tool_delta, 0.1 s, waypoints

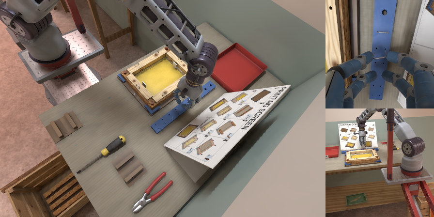R 153 600 327, 0 100 0, 74 0 -68, 20, tips 18 -17 147, 18 19 146, -18 11 144, -18 -12 144. Base. Camera 1505, 9 90 43, 100 -10 0

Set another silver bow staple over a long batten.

R509495490500500483485t500504499i500494499m500503501r500498501 B500500500
